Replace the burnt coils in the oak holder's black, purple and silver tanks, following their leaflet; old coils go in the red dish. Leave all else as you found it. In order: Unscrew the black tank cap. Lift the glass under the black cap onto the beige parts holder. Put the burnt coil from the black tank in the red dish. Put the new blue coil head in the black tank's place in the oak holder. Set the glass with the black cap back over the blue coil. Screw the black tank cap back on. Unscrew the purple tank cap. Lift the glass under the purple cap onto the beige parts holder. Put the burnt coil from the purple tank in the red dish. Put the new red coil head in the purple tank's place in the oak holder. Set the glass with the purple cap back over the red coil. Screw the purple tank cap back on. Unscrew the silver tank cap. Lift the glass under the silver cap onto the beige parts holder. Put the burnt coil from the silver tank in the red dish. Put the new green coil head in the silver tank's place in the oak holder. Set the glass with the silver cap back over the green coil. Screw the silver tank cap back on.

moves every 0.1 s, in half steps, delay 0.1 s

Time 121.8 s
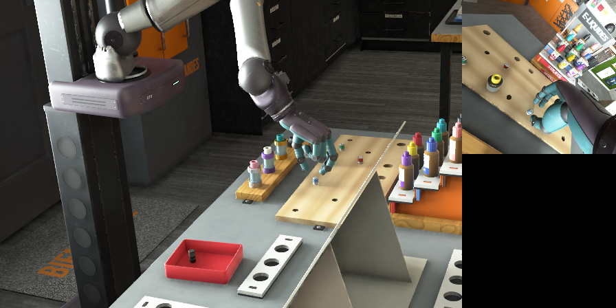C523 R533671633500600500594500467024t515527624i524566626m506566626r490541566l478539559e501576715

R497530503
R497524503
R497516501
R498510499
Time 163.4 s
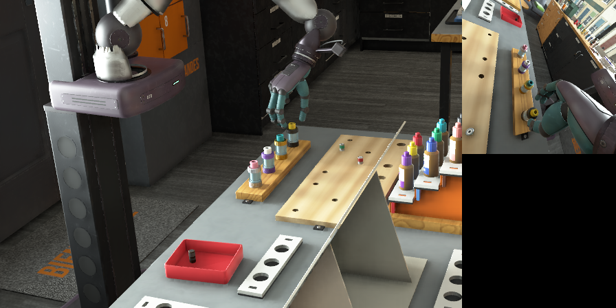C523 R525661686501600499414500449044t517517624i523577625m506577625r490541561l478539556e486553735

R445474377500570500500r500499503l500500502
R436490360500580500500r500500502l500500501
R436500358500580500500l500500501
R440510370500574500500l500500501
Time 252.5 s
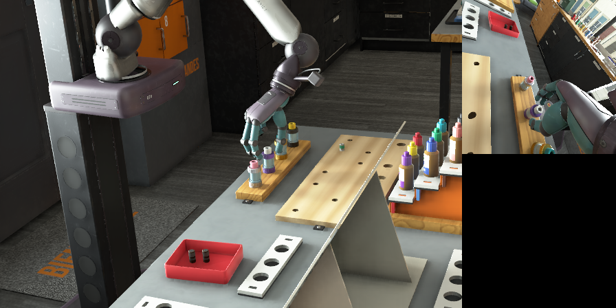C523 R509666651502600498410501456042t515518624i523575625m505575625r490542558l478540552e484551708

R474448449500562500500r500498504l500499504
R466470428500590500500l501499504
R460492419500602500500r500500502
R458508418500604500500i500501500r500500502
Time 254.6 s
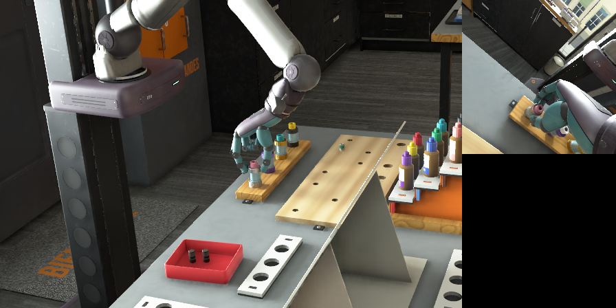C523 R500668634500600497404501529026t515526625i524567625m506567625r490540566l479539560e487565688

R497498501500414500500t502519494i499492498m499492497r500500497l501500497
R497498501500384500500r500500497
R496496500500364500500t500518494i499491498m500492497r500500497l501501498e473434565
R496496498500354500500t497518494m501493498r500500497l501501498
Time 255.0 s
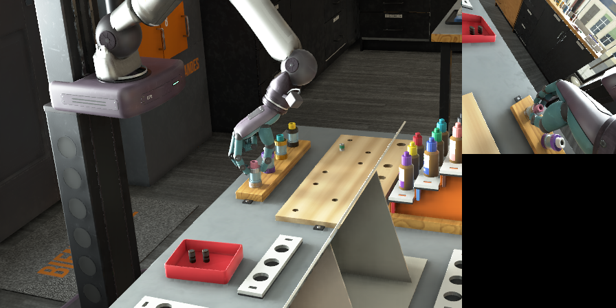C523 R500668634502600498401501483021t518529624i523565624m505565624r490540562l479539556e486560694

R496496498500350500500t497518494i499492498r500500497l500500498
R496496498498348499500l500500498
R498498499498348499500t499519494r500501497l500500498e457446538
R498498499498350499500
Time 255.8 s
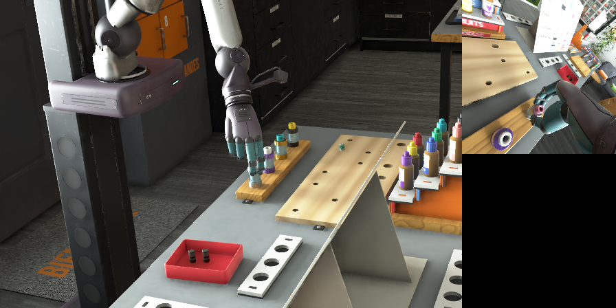C523 R500668634502600502520501402021t515528624i523564625m506564624r491541557l479541551e478545709

R497498501499354497500
R498498499499352497500
R498498499501350498500e504538399
R498498499501350498500
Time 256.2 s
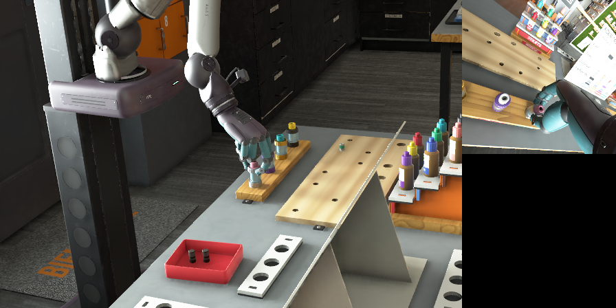C523 R500668634499600502583502445021t515529624i523564625m506565624r490542556l479541551e483551706

R498498499501348498500
R498498499503348497500
R498498499503350499500
R498498499503350499500
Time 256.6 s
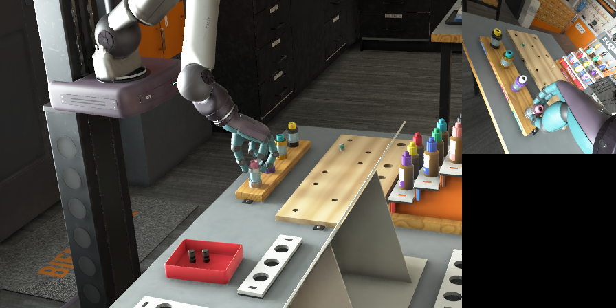C523 R500668634498600501597502523021t515529624i523564625m506565624r490542556l479541551e483558691

R500498500503350499500
R499500502503350499500
R499500502502350501500
R499500502502350501500
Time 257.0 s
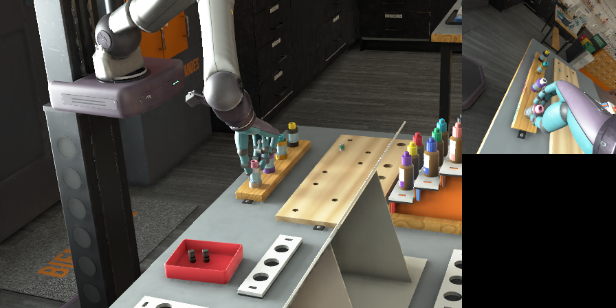C523 R500668633497600500550502587021t515529624i523564625m506565625r490542556l479541551e485567682

R499500502502350501500t499519494i499493498r500501499l500501499
R501498503502348501500e547546541
R501498503500348500500
R501498503499348502500
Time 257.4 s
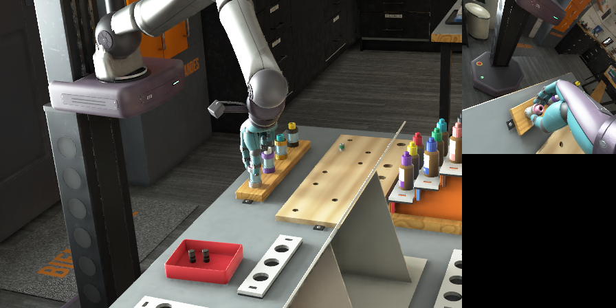C523 R500668633499600498471502596021t514529624i523564625m506565625r490543555l478542551e490575683

R501500503499350502500e556524610
R499500502499350502500e565540645
R498500504499348502500e567558674
R499500502499350502500e556568685
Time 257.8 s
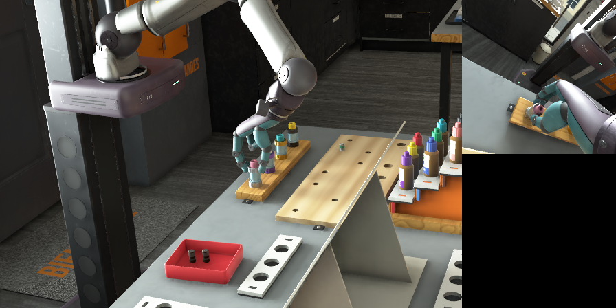C523 R500668633501600497411502545021t514528624i523563625m506565624r490543555l478542550e498578698

R499498502499380502500e536560650
R499498502498424504500
hold
R497500501499488502500
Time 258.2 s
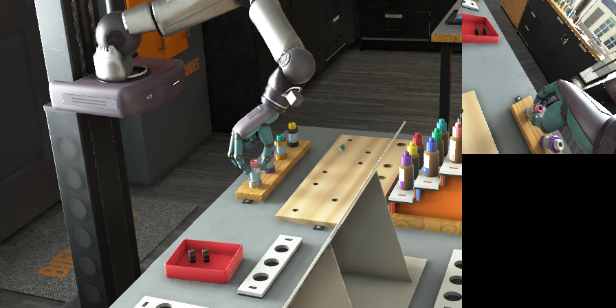C523 R500668634502600498401501485021t515528624i524564625m506564624r490543555l478542550e505586722

R497500501
hold
R497500501500502500500t500513496i499495498m500496498
R498500499500510500500t500503500i500499500m500499500
R499502497498530499500t500498500i500501500m500501500
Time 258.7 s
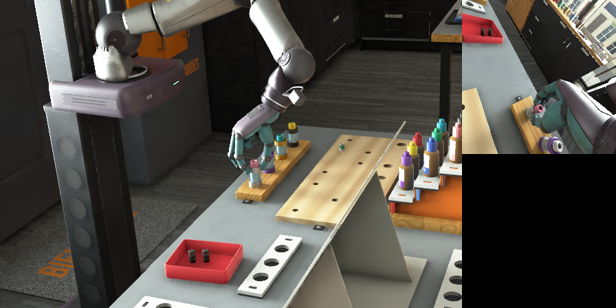C523 R500668634501600498401501483021t516528624i524565625m506565625r490543555l478542550e506587724

R499502497499568497500t499497500i500503500m500503500
R499502497499604497500t499494500i500507500m500507500r500500501l500500501
R499500497501630498500t500492500i500510500m500509500r500499504l500498504
R499500497500642500500t500494500i500507500r500497505l501497504
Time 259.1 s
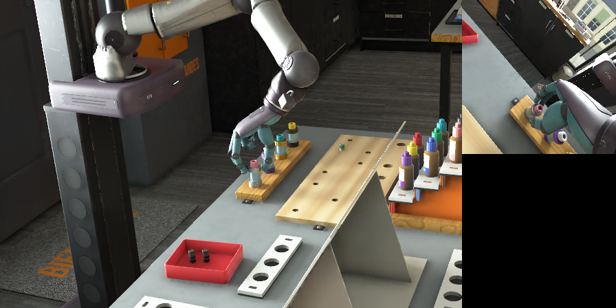C523 R500668634501600497402502519032t515523624i524570625m506570625r490542556l478542551e506590716

R499500497502644501500r500498506l500499503e471504378
R499498497503646499500l500500502e457472380
R499498497501646498500e445442388
R499496497501646498500r500500502l501500502e439428405
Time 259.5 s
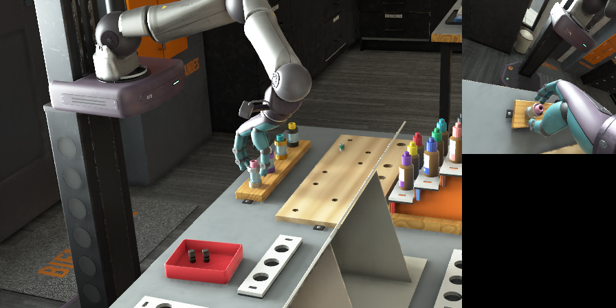C523 R500668633498600497444502583042t515518624i524575625m506575625r490540563l478540555e502591698

R500496500501646498500r500500502
R502498501501646498500r500500502l500500502
R501498503501646498500r500500502l500500502
R500498500501646498500
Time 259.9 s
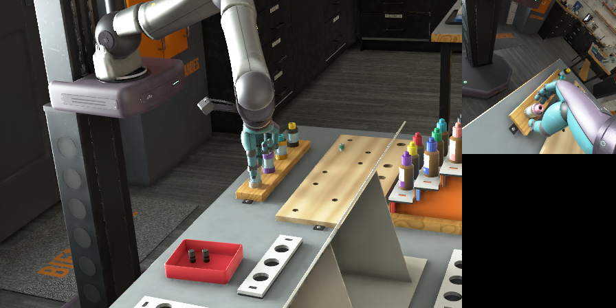C523 R500668633496600499519502598042t515518624i524575625m506575625r490540565l478540558e494581686

R498498499501646498500
R497498497499646497500l501499501
R496498498499646497500
R498498499498646499500
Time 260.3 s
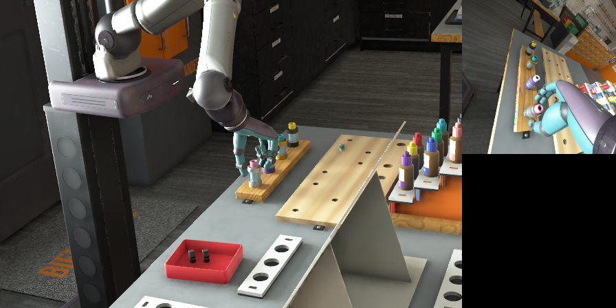C523 R500668633497600502584501555042t515518624i524575625m506575625r490540566l479539559e492573688

R497498501500646500500e506452586
R497498501500646500500
R496498500498644499500
R496498500497644501500e509472622
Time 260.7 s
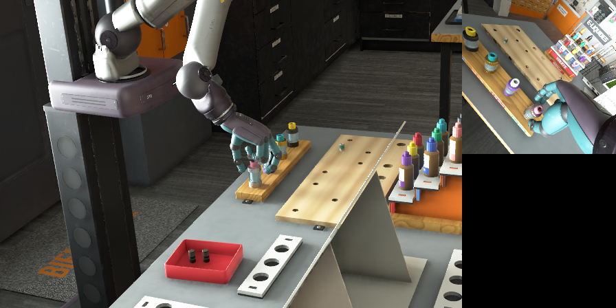C523 R501668633499600504598501479042t515518624i524575625m506575625r490540566l479539560e492564699

R495498502497644501500e511488632
R495498502497636501500e506490619
R497498503497610501500
R497496501497580501500
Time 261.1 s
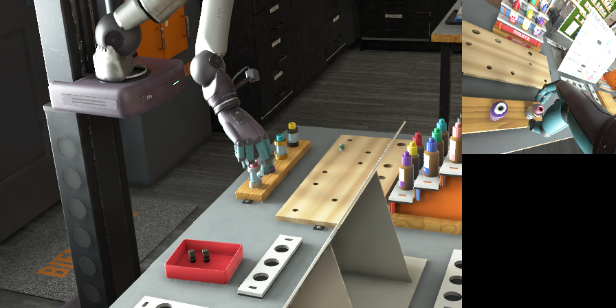C523 R500668633501600504555502417042t515518624i524575625m506575625r490540566l479539560e493561718

R498498499497558501500e479472517
R499498497497548501500e479472504
R501498498497544501500e493492515
R501498498498542499500
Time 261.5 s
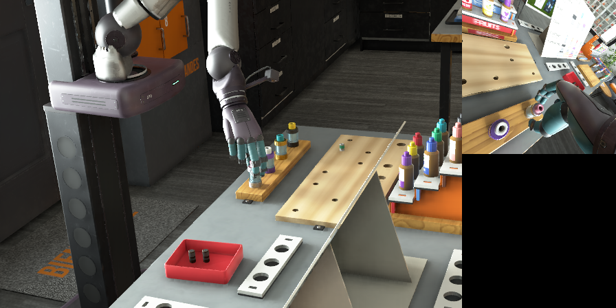C523 R500668634502600503524502403042t515518624i524575625m506575625r490540566l479539560e490557723

R498500499500540500500e556590580
R495502498500536500500e576646608
R494500499499528502500e582704620
R500496500e563708605
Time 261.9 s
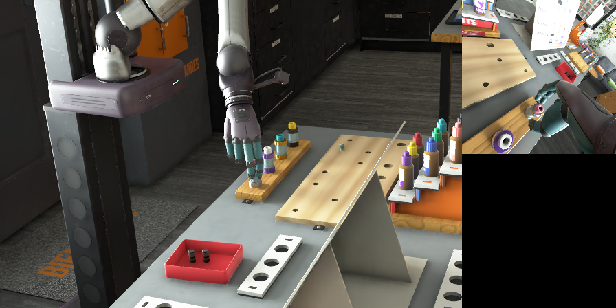C523 R500669633502600502503502400042t515518624i524575625m506575625r490540566l479539560e496566732

R504492502498506499500e537654569
hold
R502496501
hold
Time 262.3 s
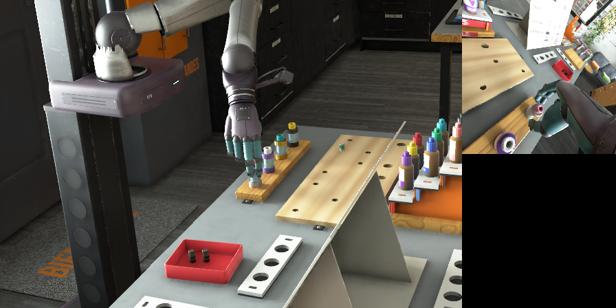C523 R500668634502600501498501400042t515518624i524575625m506575625r490540566l479539560e504592745

hold
hold
hold
R498498499500498500500t500508500i500493500m500493500
R496498498500494500500t500512500i500489500m500489500
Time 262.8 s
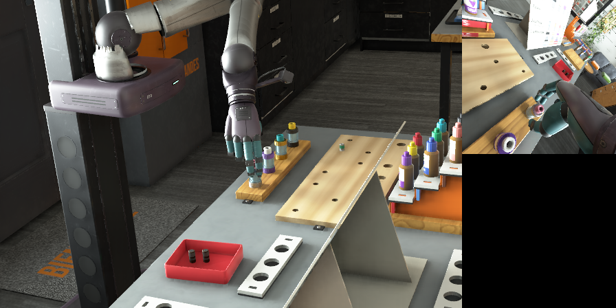C523 R500668634502600501498501400041t515519624i524575625m506575625r490540566l479539560e504593745

R496498498500492500500t500511500i500489500m500489500
R496498498500486500500t500504499i500499500m500499500
R498498499501470498500t501511497i499498499m500498498r500500498l500500498
R498498499501450498500t501519494i499494498m500494497r500500497l500500497e501478468
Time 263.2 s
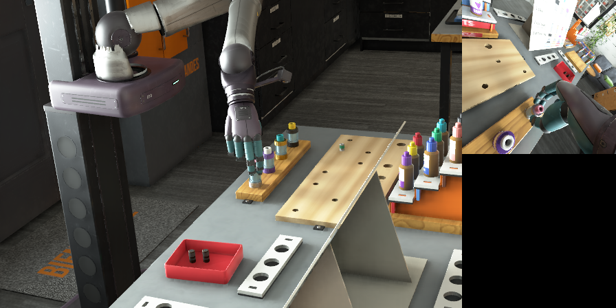C523 R500668634502600501503501400024t515527624i524566625m506567625r490540566l479539559e504592745

R496498498501424498500t501519494i499493498m500492497r500500497l501500497e509496451
R497498497500402500500t501519494i499491498m499490497r500500497l501501497e515514432
R499498497498382499500r500500497
R500498496498366499500t500519494r500500497l500500498e515516378
